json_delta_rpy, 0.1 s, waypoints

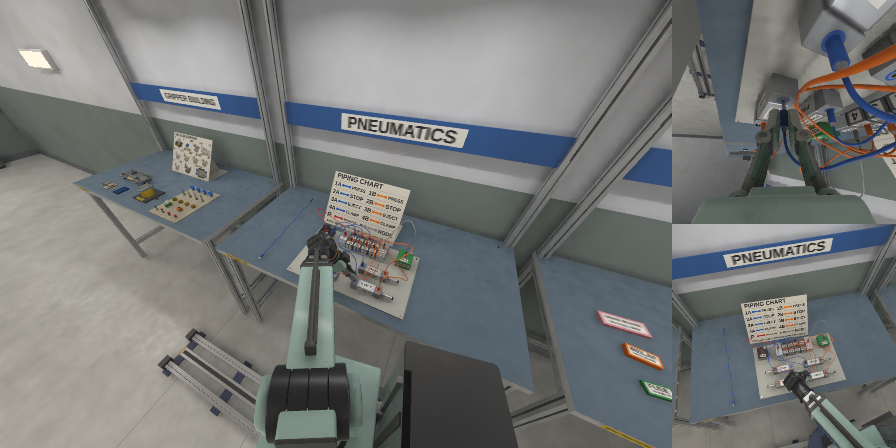R 64 -486 83, -55 -15 -82, 26 -97 0, 10. Base. Camera -23 88 852, 20 -74 -65, -96 -27 0

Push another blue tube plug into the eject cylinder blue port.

{"arm": {"position": {"x": -0.1, "y": 0.1, "z": -11.8}, "rotation": {"roll": 0.0, "pitch": -0.1, "yaw": 0.0}, "grip": 0.00}, "base": {"forward": 0.2, "left": 0.0, "turn_left": 0.0}}
